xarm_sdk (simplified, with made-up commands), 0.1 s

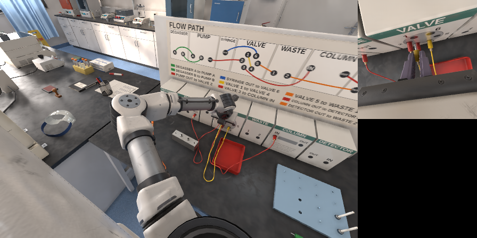R 830 108 120, 50 0 -87, 0 -100 0, 11. Base. Head 30 44. Camera 241 41 660, 62 36 -69, 50 -87 0
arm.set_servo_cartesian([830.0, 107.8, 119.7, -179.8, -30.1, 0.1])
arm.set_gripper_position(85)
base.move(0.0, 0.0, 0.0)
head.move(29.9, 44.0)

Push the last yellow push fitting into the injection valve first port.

arm.set_servo_cartesian([834.5, 108.0, 119.7, -179.8, -30.1, 0.1])
arm.set_gripper_position(0)
base.move(0.1, -0.2, 0.0)
